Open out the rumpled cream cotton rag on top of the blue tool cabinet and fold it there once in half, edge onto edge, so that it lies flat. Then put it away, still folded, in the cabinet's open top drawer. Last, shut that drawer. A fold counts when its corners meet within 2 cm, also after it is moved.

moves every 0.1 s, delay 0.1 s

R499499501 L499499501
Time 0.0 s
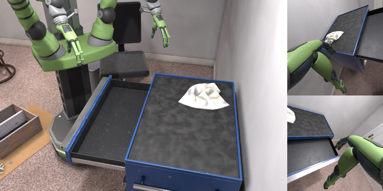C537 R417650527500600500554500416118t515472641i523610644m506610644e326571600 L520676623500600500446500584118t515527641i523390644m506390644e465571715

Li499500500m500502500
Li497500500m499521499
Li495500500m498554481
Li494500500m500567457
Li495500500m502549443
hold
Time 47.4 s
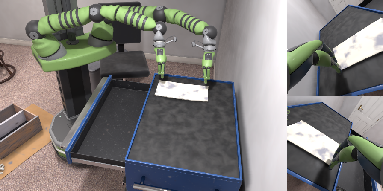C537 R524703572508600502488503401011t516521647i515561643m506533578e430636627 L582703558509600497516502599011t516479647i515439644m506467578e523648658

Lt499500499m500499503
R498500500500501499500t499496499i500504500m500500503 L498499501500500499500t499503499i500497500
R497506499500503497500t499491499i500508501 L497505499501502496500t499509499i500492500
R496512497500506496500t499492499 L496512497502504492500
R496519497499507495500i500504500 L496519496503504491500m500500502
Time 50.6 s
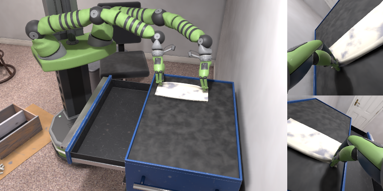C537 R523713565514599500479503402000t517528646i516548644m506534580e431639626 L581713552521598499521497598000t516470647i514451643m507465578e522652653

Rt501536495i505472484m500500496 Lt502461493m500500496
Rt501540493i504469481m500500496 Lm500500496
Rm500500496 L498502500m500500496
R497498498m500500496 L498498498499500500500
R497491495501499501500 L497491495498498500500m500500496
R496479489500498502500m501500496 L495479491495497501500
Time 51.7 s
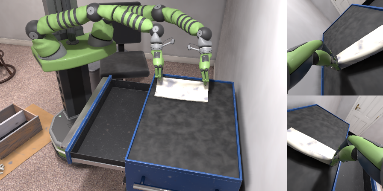C537 R519696556510599501486502401000t517530646i516548643m506536574e427630621 L577696546516598492511507599000t516469647i515451643m506464576e520643654

R482463477501488507500 L484461500502489508500
R483469480501489506500m501500496 L484468502504490507500
R485476484501492504500m501500496 L487475504504492506500
R489482489501494503500 L489482504503494504500
R492489493501496502500m500500496 L493489504502496503500
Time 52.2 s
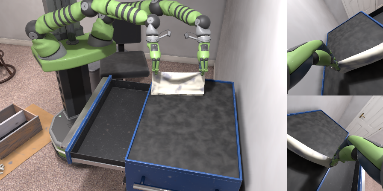C537 R512682547501600503501503400000t517530646i516548643m507536571e423622615 L571682547506600497496503600000t516469647i515451643m506464576e517634653

hold
hold
Rm500501496
hold
hold
hold
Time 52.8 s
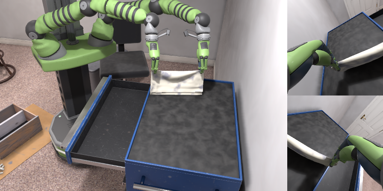C537 R511682546500600503502503400000t517530646i516548643m506537568e422622614 L571682547505600498495502600000t516469647i515451643m506464576e517633653

hold
R498499501
L499499501
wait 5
R494498496500496500500 L494497504500496499500
R489498491499492499500i505469481 L488496508499492499500
R482496485499486499500 L479495513498487499500e504469536
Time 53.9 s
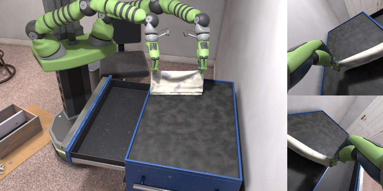C537 R510682545500600503506503400000t517531646i516548643m506537568e421619614 L570682548506600498491502600000t516469647i515451643m506464576e517630656

R477495481498482498500 L472496517498483499500e499460538
R476496477498480498500 L467496519498480499500
R476496476498479498500 L465497520498479499500
R478497477498478499500 L464497520497479500500
R479496477498478498500 L462497519497479500500
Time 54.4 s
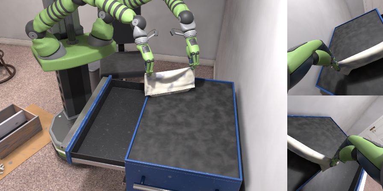C537 R501681535502600501535500406000t517531646i515548643m506537568e411604610 L557680556508600497463506593000t516468647i515451643m506464576e512609670

R481496478498478498500 L461496518497479500500
R482495478499479498500 L460495518498478499500
R484496479499479498500t501538493i506468481 L459495517498478499500
R485496480499478498500 L457495516498478500500
R486496481498478498500 L456496514497478500500e471478500
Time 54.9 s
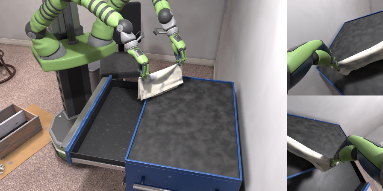C537 R494679526504600499564497423000t517531646i515548643m506537568e398597596 L540679564510599496436510576000t515468647i515451643m506464576e495590672

R487496482498478498500 L456496513497478499500
R488496484498478498500 L455496512498478499500
R489495484498478498500 L454495511498478499500
R490495485499478498500 L453496510498478499500
R491497487499478498500t501538493 L453497509498479499500
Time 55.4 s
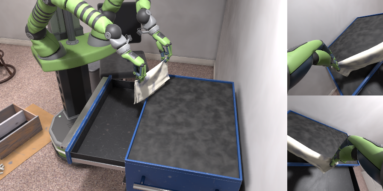C537 R490678518507600497586493449000t517531646i515548643m506537567e385599579 L521678569513599495415514550000t515468647i515451643m506464576e484583672

R492499490499478498500 L457499507498479499500
R493501492498479498500 L461502505498479499500
R493508493498482497500 L464509504498482497500
R493517494498486495500 L465517504498486495500
R493533496498492492500 L470533503497492491500
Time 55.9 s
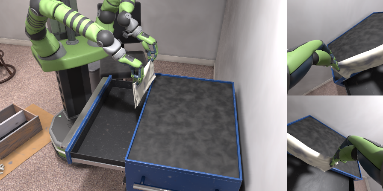C537 R487680514511599497596488476000t517531646i515548643m506537567e375606565 L504680571518598496405518523000t515468647i515451643m506464576e478582664

R493546499498496490500 L477546503497496487500
R493555501498499489500 L485557503497499485500e497525451
R491558502498500489500 L488559503497500484500e497531446
R485557504498500490500 L484558504497500487500
R478555506498500492500 L477555505498500490500
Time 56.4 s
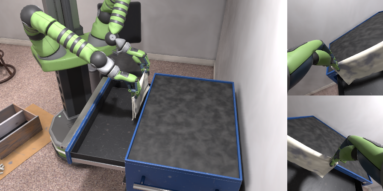C537 R485703514526596494594473480000t517532646i515548644m506537567e366616553 L497703572538592492410539519000t515468647i515450643m506464576e475592644

R468549508 L468549507499500494500
R463543509500500499500 L463544509500500498500
R462537509501500504500 L463538509501500505500
R466534509502500508500 L466534509502500511500
R470532508503500512500 L471531508503500517500
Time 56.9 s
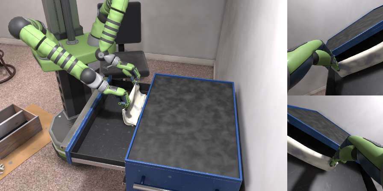C537 R470723517526596494594473480000t517532646i515548644m506537567e355623546 L482723575538592492410539519000t515468647i515450643m506464576e471604629

R473531508503500514500 L473530507504500520500
R475528506503500514500 L477527506504500519500
R479524505503500512500 L480524505503500517500
R483518504502500509500 L485518505502500513500
R488513503501500507500 L489512503502500509500
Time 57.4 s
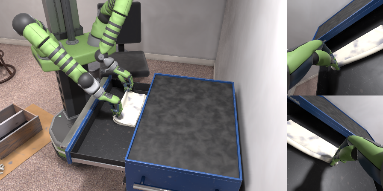C537 R459735519509600499597491479000t517531646i515548644m506537567e361620549 L471735577513599497403513520000t515468647i515450643m506465576e476607628

R493506503 L493506502501500505500
R497502502 L497502502
hold
R500499501
hold
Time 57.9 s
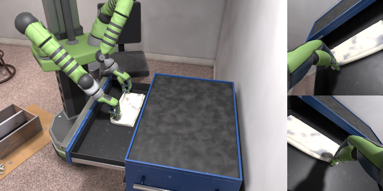C537 R457737520505600499598495479000t517531646i515548643m506537567e362619550 L469737578509600498403509521000t515468647i515450643m506465576e477608629

hold
hold
R501499501 L501499501
R502499502 L501500501
hold
hold
L500499501
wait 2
Rt500534495i505471484m500499500 Lt502467494i504526485m500500497
Rt499516499i503487493m500499502 Lt501484498i502512493m500501500
Rt498497500i501505499m500499507 Lt499504500i500495499m500502504
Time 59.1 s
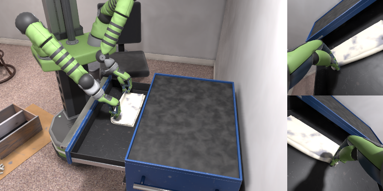C537 R457737520505600499598495479000t518531647i515549644m506536568e363620550 L470737578509600498403509521000t516468647i516450643m506465576e477608629

Rt497490499i499512500m500498511 Lt499510500i499490501m500502505
Rt496488499i499512500 Lt499512500i500490501
hold
Rt498497500i500502500 Lt499503500i500498500
Ri500499500m500500503 Lt499500500
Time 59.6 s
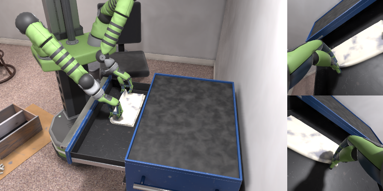C537 R457737520505600499598495479011t516522647i515562644m506533577e363620550 L470737578509600498403509521011t516479647i515438644m506467580e477608629

R499495501t499499500 L499495501500500501500
R497486501500500502500 L498487502501500503500i500501500
R491481503501500504500m501500503 L491481503501500505500
R480481505501500506500 L481482505502500508500
R476494506502500506500 L477494506502500509500e505497507
R481511504501500505500m500501502 L482512505501500507500e505510496
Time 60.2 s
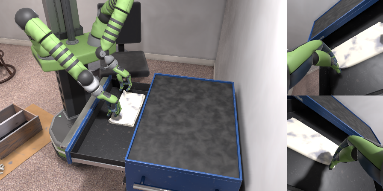C537 R453732521500600500598500479011t517521647i515561644m507533579e362613554 L465732579502600500402502521011t516479647i515439644m506467580e478603633

R490523503 L490523503e505517488
R497523502 L496524501500500502500
R498516501 L499515501
hold
R499497501 L500497502
